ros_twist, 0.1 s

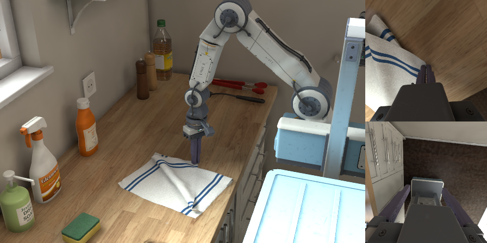R 606 54 1109, 0 0 -100, 0 -100 0, 80. L 279 538 923, -2 2 -100, 81 -58 -3, 2. Camera -1005 106 1850, 81 30 -50, 34 -94 -2

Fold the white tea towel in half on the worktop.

right_twist: {linear: {x: 0.000, y: 0.000, z: 0.000}, angular: {x: 0.00, y: 0.00, z: 0.00}}
right_gripper: {position: 0.080}
left_twist: {linear: {x: -0.011, y: 0.009, z: 0.060}, angular: {x: 0.00, y: 0.00, z: 0.00}}
left_gripper: {position: 0.000}
